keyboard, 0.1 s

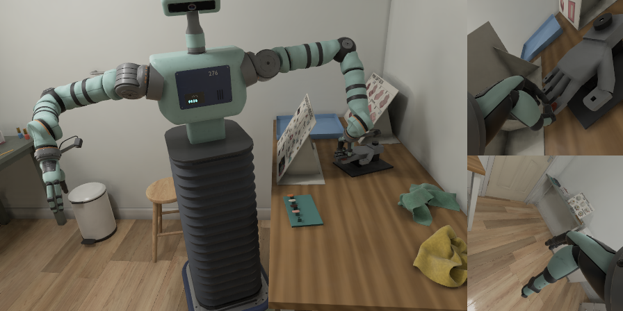R -524 453 766, 0 100 0, 27 0 -96, 81, tips 13 -10 103, 18 89 104, 3 90 105. L 405 593 1182, 0 100 0, 28 0 -96, 0, tips 15 -29 91, 15 -46 92, 5 -36 63. Base. Camera 676, -4 42 91, 100 8 0

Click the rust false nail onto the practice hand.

L> thumb 0 -2 0
